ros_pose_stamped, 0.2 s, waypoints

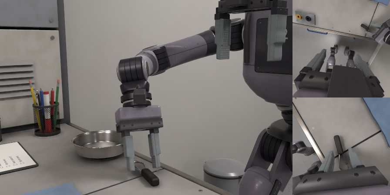R 560 -102 26, 14 34 -93, 94 -35 1, 46. L 460 74 261, 0 0 -100, 0 -100 0, 94. Camera 942 401 278, -61 -78 -17, -79 62 -1
right_pose: {position: {x: 0.5605, y: -0.1024, z: 0.0259}, orientation: {x: -0.807, y: -0.559, z: -0.158, w: 0.103}}
right_gripper: {position: 0.0456}
left_pose: {position: {x: 0.4596, y: 0.0741, z: 0.2611}, orientation: {x: -1.000, y: 0.000, z: 0.000, w: 0.000}}
left_gripper: {position: 0.0940}

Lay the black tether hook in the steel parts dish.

right_pose: {position: {x: 0.5626, y: -0.0939, z: 0.0237}, orientation: {x: -0.808, y: -0.576, z: -0.107, w: 0.067}}
